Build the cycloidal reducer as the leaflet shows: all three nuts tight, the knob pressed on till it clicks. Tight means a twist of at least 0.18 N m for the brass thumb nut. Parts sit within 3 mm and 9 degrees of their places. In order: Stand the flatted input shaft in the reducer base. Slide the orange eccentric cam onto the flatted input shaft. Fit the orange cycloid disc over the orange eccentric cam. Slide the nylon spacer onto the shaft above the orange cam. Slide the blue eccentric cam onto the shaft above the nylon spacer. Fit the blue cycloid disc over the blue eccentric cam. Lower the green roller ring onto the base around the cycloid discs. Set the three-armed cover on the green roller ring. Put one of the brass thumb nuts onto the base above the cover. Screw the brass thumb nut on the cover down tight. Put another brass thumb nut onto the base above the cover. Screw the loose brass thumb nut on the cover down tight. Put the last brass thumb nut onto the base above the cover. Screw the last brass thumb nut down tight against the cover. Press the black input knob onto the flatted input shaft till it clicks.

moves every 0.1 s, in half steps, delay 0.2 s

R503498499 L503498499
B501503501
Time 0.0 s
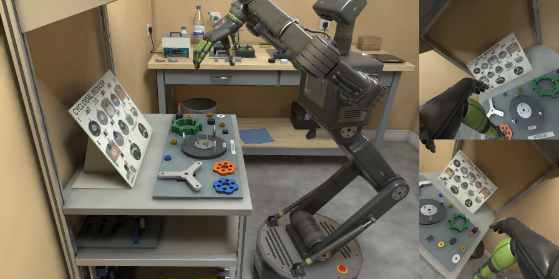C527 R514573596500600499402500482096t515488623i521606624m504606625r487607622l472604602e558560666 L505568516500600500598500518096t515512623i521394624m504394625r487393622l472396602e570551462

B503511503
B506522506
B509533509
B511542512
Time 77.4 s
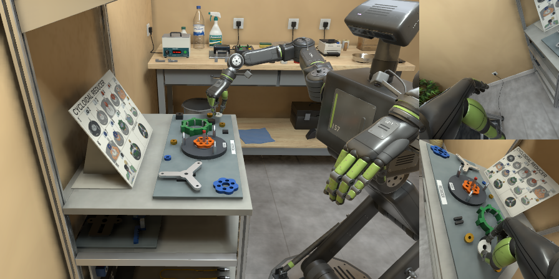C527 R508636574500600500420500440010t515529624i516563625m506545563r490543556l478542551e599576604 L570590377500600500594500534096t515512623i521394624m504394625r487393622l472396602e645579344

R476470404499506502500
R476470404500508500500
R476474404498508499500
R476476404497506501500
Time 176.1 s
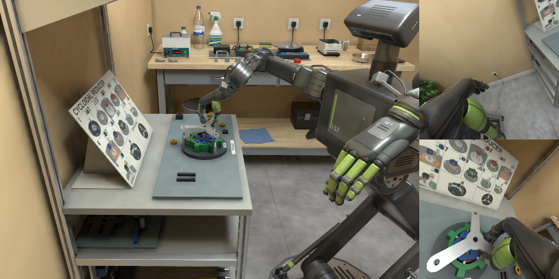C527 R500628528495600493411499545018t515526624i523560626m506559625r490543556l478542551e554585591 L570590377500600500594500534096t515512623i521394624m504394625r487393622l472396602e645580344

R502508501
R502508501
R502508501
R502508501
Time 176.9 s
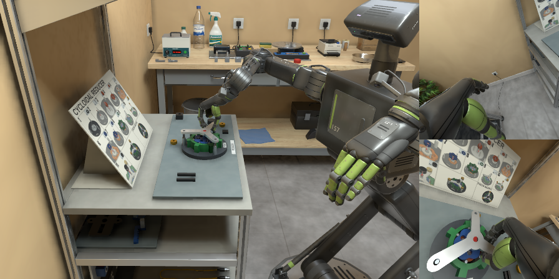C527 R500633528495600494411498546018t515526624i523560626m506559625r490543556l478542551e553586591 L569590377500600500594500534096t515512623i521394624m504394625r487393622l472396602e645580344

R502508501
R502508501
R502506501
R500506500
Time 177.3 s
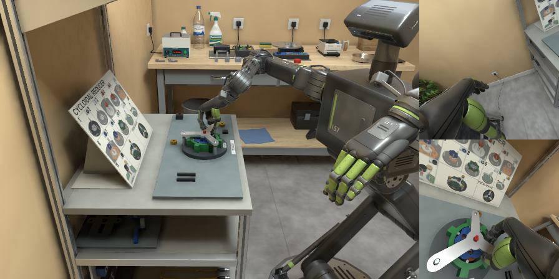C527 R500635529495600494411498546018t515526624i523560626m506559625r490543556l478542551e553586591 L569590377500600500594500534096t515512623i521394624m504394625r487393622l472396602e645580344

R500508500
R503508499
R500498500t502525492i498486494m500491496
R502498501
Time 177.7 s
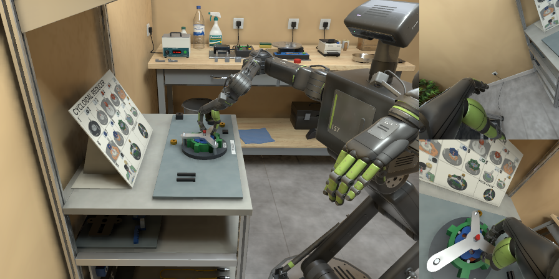C527 R500636529495600494411498546018t515526624i523560626m506559625r490543556l478542551e553587591 L570590377500600500594500534096t515512623i521394624m504394625r487393622l472396602e645580344

hold
hold
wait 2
Rt502524493i498487495m499491497
Rt501512498i499493498m499495499
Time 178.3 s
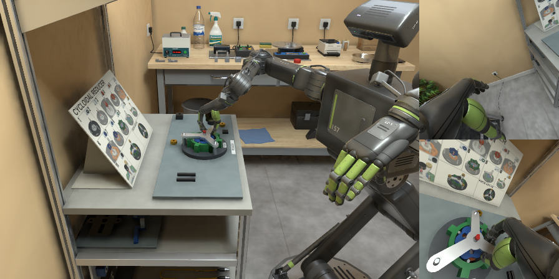C527 R500636529495600494411498546018t515526624i523560626m507559625r490543556l478542551e553587591 L569590377500600501594500534096t515512623i521394624m504394625r487393622l472396602e645580344

Rt500499500i500501500m500501500
Rt500498500i500502500m500502500
Rt500496500i500504500m501504500
Rt500492500i500512500m500513500r500499502l500499502
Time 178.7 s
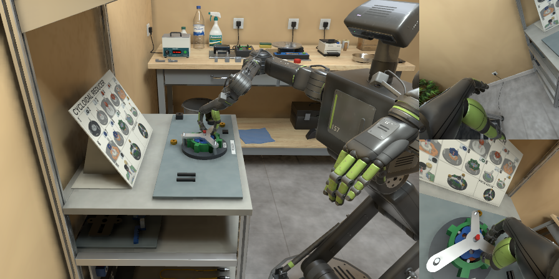C527 R500636529495600494411498546022t515524625i523561626m507560625r490543556l478542551e553587591 L570590377500600501594500534096t515512623i521394624m504394625r487393622l472396602e645580344

Rm500514500r500499504l500499503
Ri500507500m499508500r501497505l501498505
Rt500497499r500499506l501499503
Rm500499500l501498503
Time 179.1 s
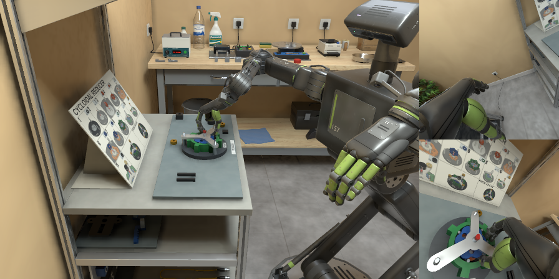C527 R500636529495600494411498546041t515517625i523573626m507574625r490541560l478541554e553587591 L570590377500600500594500534096t515512623i521394624m504394625r487393622l472396602e645580344

Rt500501500i501499500m500499500r500501503l501499503
Rt500505500m500499500r500500502
Rm500499500r500500502l500500502
hold
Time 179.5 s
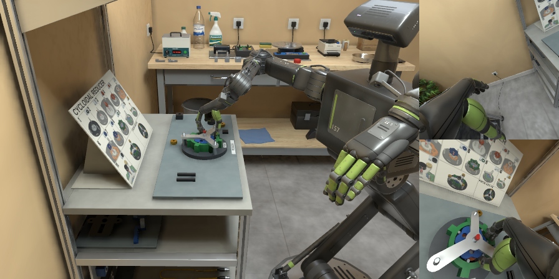C527 R500636529495600494411498546040t515518624i524572626m506573625r490540565l479539558e553587591 L570590377500600501594500534096t515512623i521394624m504394625r487393622l472396602e645580344

Rt500500501i500502499m500501500l500500501
R500494500t500498500i500503499m500503500
R500486500t500498500i500503500m500504500
R500472500m500502500
R498458499500496500500
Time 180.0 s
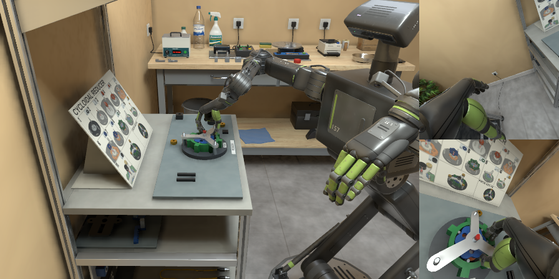C527 R500636529495600494411498546040t515519624i524574625m506574625r490540566l478539559e553586591 L570590377500600500594500534096t515512623i521394624m504394625r487393622l472396602e645580344

R489454499500486500500
R477460501500476500500
R465474502503460499500
R456490502504446497500
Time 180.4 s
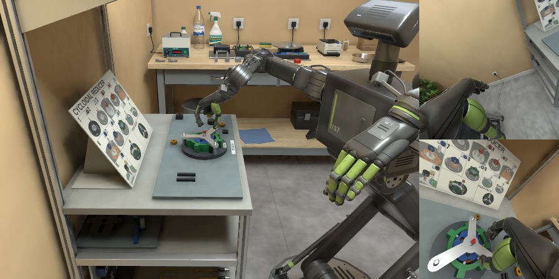C527 R498627528496600494408498539042t515518624i524575626m506576625r490540566l478539559e555585592 L570590377500600501594500534096t515512623i521394624m504394625r487393622l472396602e645580344

R449502503504438497500
R445506501503434499500
R444506500503434499500
R445506501503434499500
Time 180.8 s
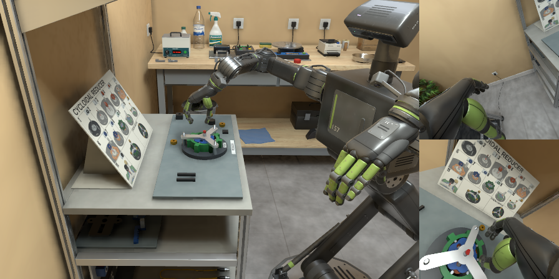C527 R488625529500600496400500498042t515518624i524575626m506576625r490540566l479539559e557586593 L570590377500600500594500534096t515512623i521394624m504394625r487393622l472396602e645580344

R445508501502432501500
R445512501502434501500e471490478
R453522500502442501500
R462534500501452503500
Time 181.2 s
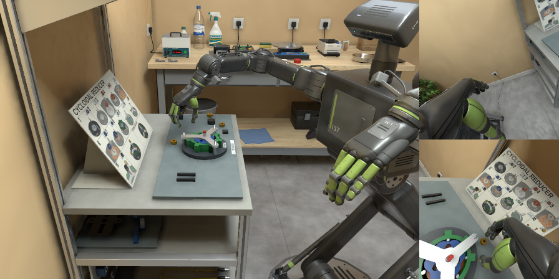C527 R475627529502600499414501450042t515518624i524575626m506576625r490540566l479539559e552586590 L569590377500600500594500534096t515512623i521394624m504394625r487393622l472396602e645580344

R475546500501466503500
R487550502501480503500
R497542501
R502530501
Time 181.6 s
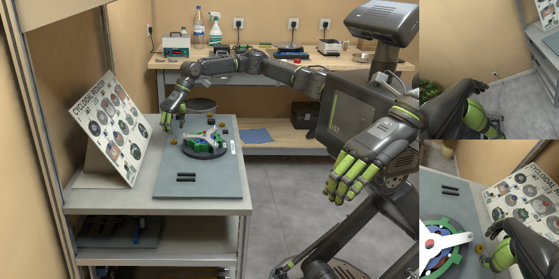C527 R468636529501600500434501425042t515518624i524575626m506576625r490540566l479539559e546587586 L569590377500600500594500534096t515512623i521394624m504394625r487393622l472396602e645580344

R503514499500498500500
hold
R503498499
hold
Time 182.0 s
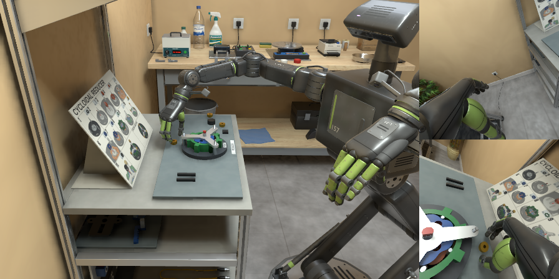C527 R467641529500600500436500423042t515518624i524575626m506576625r490540566l479539559e546588585 L569590377500600500594500534096t515512623i521394624m504394625r487393622l472396602e645580344

R502498501
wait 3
R500500500500492500500
R498504499500478500500
R498506499500468500500
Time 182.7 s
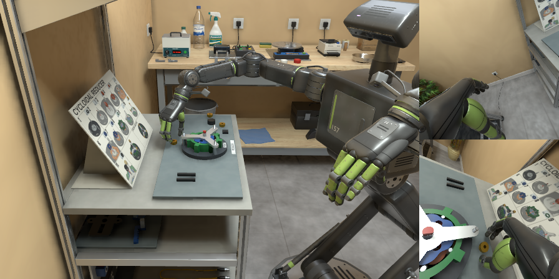C527 R467642529500600500436500423042t515518624i524575626m506576625r490540566l479539559e546589585 L569590377500600500594500534096t515512623i521394624m504394625r487393622l472396602e645580344

R497504501499466502500
R497504501499468502500
R497506501500474500500
R500508500501484498500
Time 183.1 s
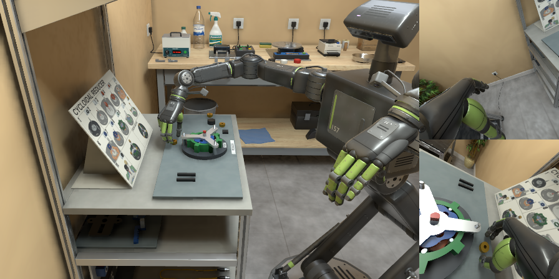C527 R466643529500600500456500410042t515518624i524575626m506576625r490540566l479539559e542590582 L569590377500600500594500534096t515512623i521394624m504394625r487393622l472396602e645580344

R502508501500494500500
R502508501
R502508501500500500500
R503508499
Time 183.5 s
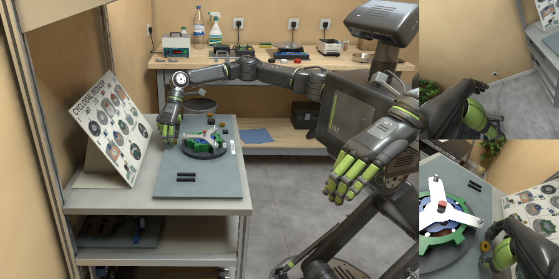C527 R466645529500600500465500406042t515518624i524575626m506576625r490540566l479539559e541591580 L569590377500600501594500534096t515512623i521394624m504394625r487393622l472396602e645580344

R503508499
R503510499
R502496501
hold
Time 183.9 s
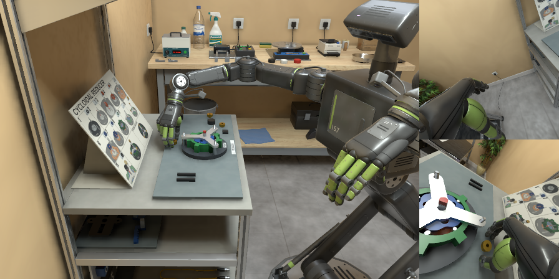C527 R466647529500600500465500406041t515518624i524574625m506575625r490540566l479539559e540592580 L569590377500600500594500534096t515512623i521394624m504394625r487393622l472396602e645580344

hold
hold
hold
hold
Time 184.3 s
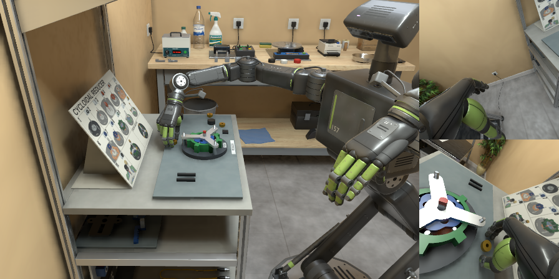C527 R466647529500600500465500406042t515518624i524575626m506575625r490540566l479539559e540592580 L569590377500600500594500534096t515512623i521394624m504394625r487393622l472396602e645580344

hold
R504498500t500505500i500494500m500495500
R506498501
Rt500505500i500494500m500495500
Rt500504500i500494500m500495500
Rt500504500i500494500m500495500
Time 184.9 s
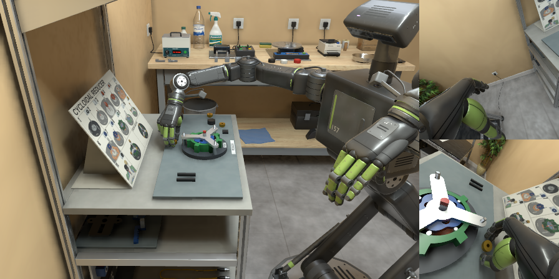C527 R466647529500600500465500406032t515523624i524569626m506570625r490540566l479539559e541592580 L569590377500600500594500534096t515512623i521394624m504394625r487393622l472396602e645580344

Rt500504500i500494500m500495500
Rt500504500i500494500m500495500
Rt500504500i500493500m500495500
Rt500501500i499498499m500499500
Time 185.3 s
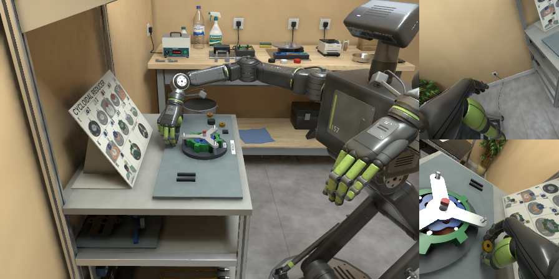C527 R466647529500600500465500406022t515527624i524563626m506565625r490540566l479539559e541592580 L569590377500600500594500534096t515512623i521394624m504394625r487393622l472396602e645580344

Rt501507498i499496498m500498498r500500499
Rt501513497i498495498m500496498r500500497l501500497
Rt502515496i499493498m500494498
Rt501514496i499492498r500500497
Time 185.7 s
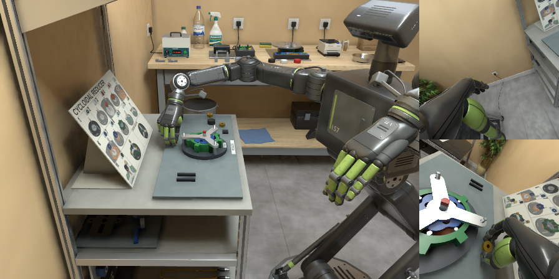C527 R467647529500600500465500406019t515528624i524561626m506563625r490540565l479539559e541592580 L569590377500600500594500534096t515512623i521394624m504394625r487393622l472396602e645580344

Rt501514496i499491497m499493497r500500497l501501497
hold
Rr500500497l500500498
Rr500501497l500500498
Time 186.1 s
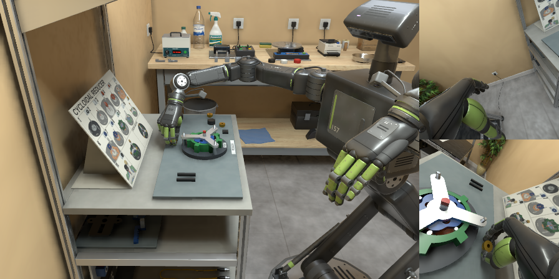C527 R467647529500600500465500406018t515529624i524560625m506563625r490540561l479540555e541592580 L569590377500600500594500534096t515512623i521394624m504394625r487393622l472396602e645580344

hold
hold
Ri498493498r500501498l500501499
hold
hold
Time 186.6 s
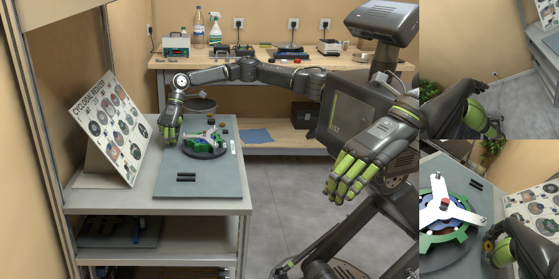C527 R466647529500600500465500406018t515529624i524560625m506563625r490541558l479540553e541592580 L569590377500600500594500534096t515512623i521394624m504394625r487393622l472396602e645580344

R503490499t501514496r499501499l500501499
R503480499
R503464499500498500500
R505450498500492500500
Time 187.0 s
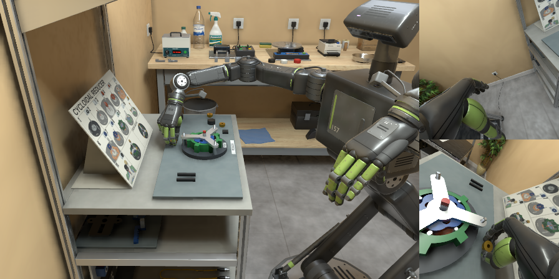C527 R467646529500600500465500406018t515529624i524561626m506563625r490542556l478541551e541591581 L569590377500600500594500534096t515512623i521394624m504394625r487393622l472396602e645580344

R511440492500482500500
R516438486500470500500
R524444481500456500500
R530456477500444500500
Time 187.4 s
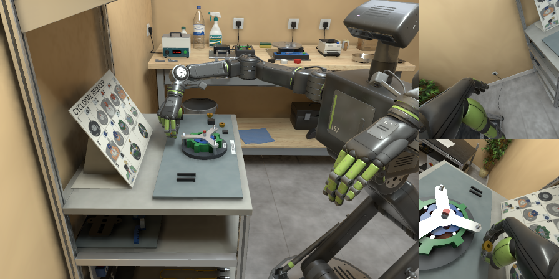C527 R468635528500600500475500403018t515529624i524561626m506563625r490542556l478542551e540589579 L569590377500600500594500534096t515512623i521394624m504394625r487393622l472396602e645580344

R533470477500440500500e474486468
R533482477501442498500e475486466
R526492480501450498500
R522500484501462498500
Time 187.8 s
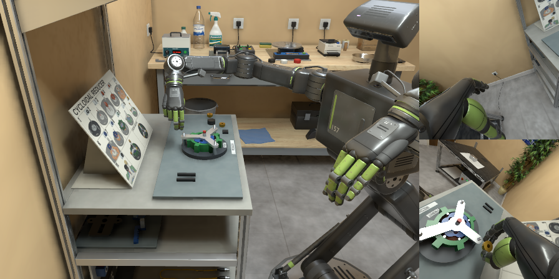C527 R474627523499600500516501401018t515529624i524561626m506563625r490542556l478542551e535586573 L569590377500600500594500534096t515512623i521394624m504394625r487393622l472396602e645580344

R516504490500476500500
R509506496500488500500
R504504500
hold
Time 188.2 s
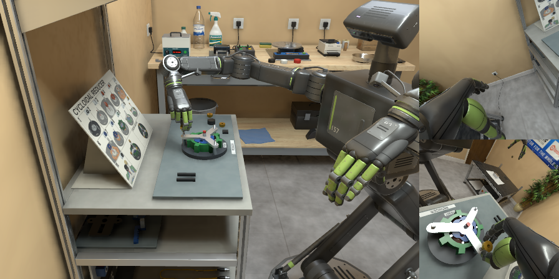C527 R478628520499600501541501409018t515529624i524561626m506563625r490542556l478542551e532586570 L569590377500600501594500534096t515512623i521394624m504394625r487393622l472396602e645580344

R502498501500500500500
hold
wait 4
Rt500514496m501494498
hold
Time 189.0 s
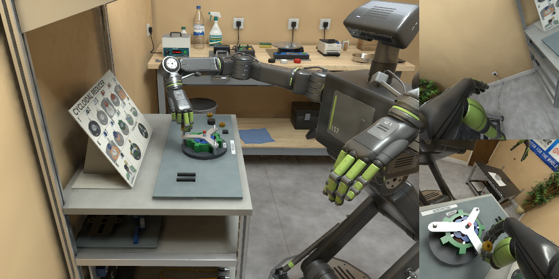C527 R478628520499600501542501409018t515529624i524561626m506563625r490542556l478542551e532587570 L569590377500600501594500534096t515512623i521394624m504394625r487393622l472396602e645580344

hold
R500498500
R499500502498500499500
R499502502
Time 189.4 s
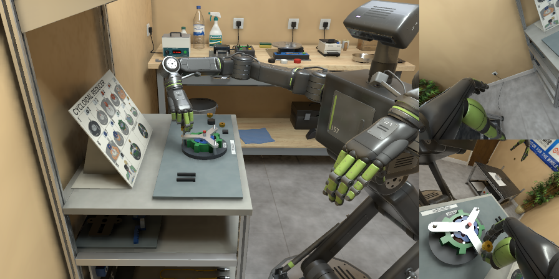C527 R478628520499600501542501409018t514529624i524561626m507564625r490542556l478542551e532587569 L569590377500600501594500534096t515512623i521394624m504394625r487393622l472396602e645580344

R499502502
R499502502500498500500
R499504502
R502506501
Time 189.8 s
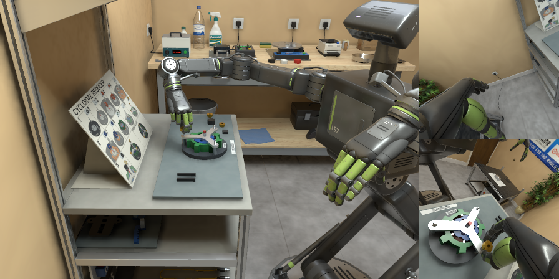C527 R478629520500600500542500409018t514529624i524561626m507564625r490542556l478542551e532587569 L569590377500600501594500534096t515512623i521394624m504394625r487393622l472396602e645580344

R503508499
R502508501
R502508501
R503508499
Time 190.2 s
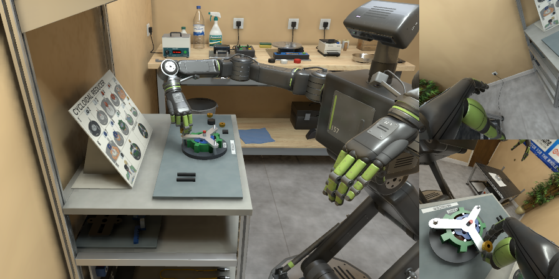C527 R478631521500600500542500409018t514529624i524561626m507564625r490542556l478542551e532588569 L569590377500600500594500534096t515512623i521394624m504394625r487393622l472396602e645580344

R503506499
R501506498t502515496m499493498
R502496501
R502496501
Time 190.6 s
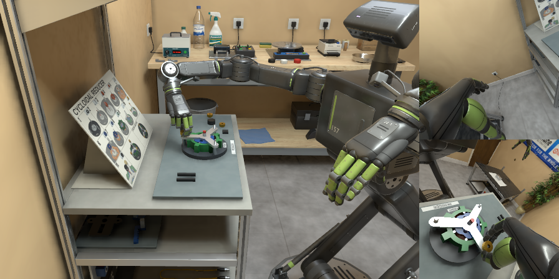C527 R478633521500600500542500409018t514529624i524560626m507563625r490542556l478542551e532589569 L569590377500600500594500534096t515512623i521394624m504394625r487393622l472396602e645580344

hold
hold
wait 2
R501498498t501507498i499496499m500496499
Rt499500500i500499500m500499500
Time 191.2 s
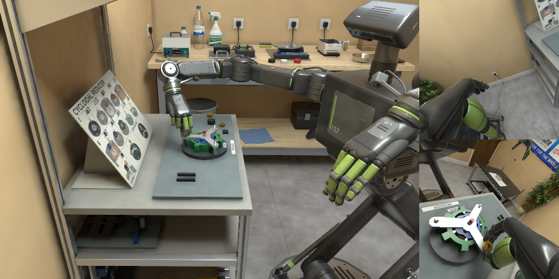C527 R478633521500600500543500409019t514528624i524561626m506563626r490542556l478542551e532589569 L569590377500600500594500534096t515512623i521394624m504394625r487393622l472396602e645580344

Rt500498500i500502500m500502500
Rt500497500i500504500m500505500
Rt500491500i500514500m500511500r500499502l500499501
Rt501479499i500523499m500520499r500499504l500499504
Rt501485500i500518500m500516500l500499503
Rt501492500m500509500r500499506l501499505
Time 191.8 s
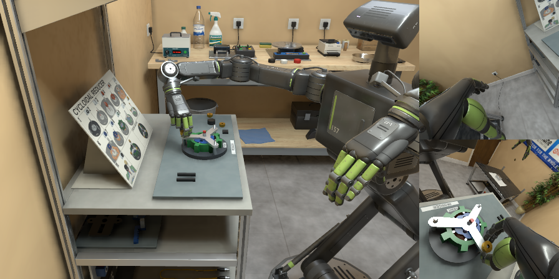C527 R477633520500600500542500409036t514521624i524571626m506572626r490542557l478541552e531589569 L569590377500600501594500534096t515512623i521394624m504394625r487393622l472396602e645580344

Ri500502500
Rt500501500r500499505l501499504
Rr500500502l500500502
Rr500500502
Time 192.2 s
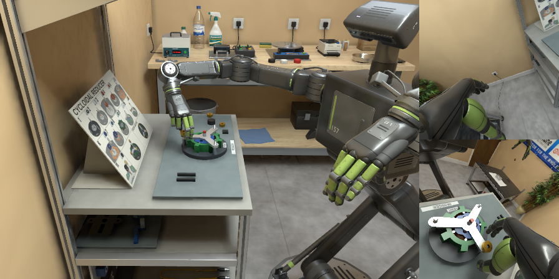C527 R477633520500600500542500409061t515509624i524584626m506584626r490540564l478540557e532589569 L569590377500600501594500534096t515512623i521394624m504394625r487393622l472396602e645580344

hold
Rl501500501
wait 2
R524498481e509492514 Le506490501
R543498462
R536498462
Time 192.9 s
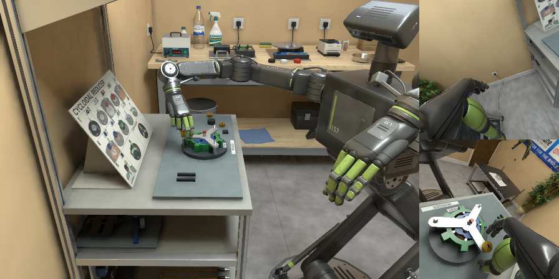C527 R478633520500600500542500409060t515509624i524584626m506584626r490540566l479539560e532588570 L569590377500600501594500534096t515512623i521394624m504394625r487393622l472396602e645579344

R521500468
R509498471t499506500
R500498470t496508500
R488498476t494510500
